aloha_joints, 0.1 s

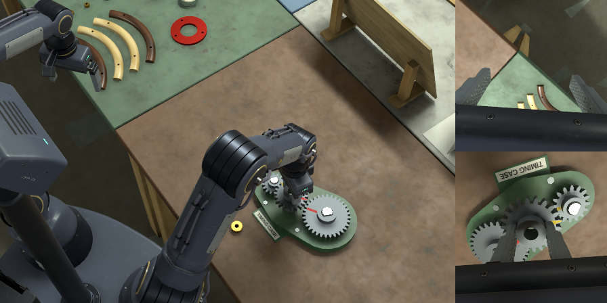R joints -15 32 -28 104 -8 44 32, 454 -269 107, 0 0 -100, 57 82 0, 37. L joints -16 6 -22 105 -19 69 17, 383 300 250, 0 0 -100, -26 97 0, 108. Torso joints 538. Camera -258 -590 1569, 43 30 -85, 53 -85 -4
[-0.282, 0.096, -0.379, 1.840, -0.335, 1.200, 0.290, 0.98, -0.263, 0.559, -0.485, 1.812, -0.142, 0.768, 0.550, 0.34, 0.538]

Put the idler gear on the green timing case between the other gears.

[-0.282, 0.096, -0.380, 1.841, -0.335, 1.200, 0.290, 0.98, -0.260, 0.566, -0.483, 1.816, -0.141, 0.757, 0.550, 0.00, 0.538]
